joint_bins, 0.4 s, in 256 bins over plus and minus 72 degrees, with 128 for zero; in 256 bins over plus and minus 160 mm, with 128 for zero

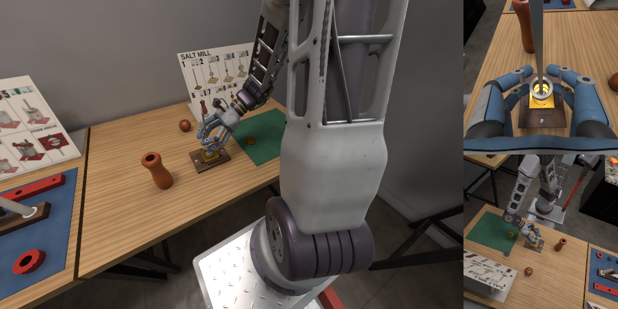R joints 22 26 128 55 68 -64, 694 46 96, 0 82 -57, 100 0 0, 19, tips 18 -19 144, 18 17 144, -18 27 146, -18 -26 146. Torso joints 355. Camera 299 153 483, 57 -31 -76, -48 -88 0

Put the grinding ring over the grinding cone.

128 133 128 130 125 123 39 128 128 128 128 128 128 128 128 128 128 128 128 128
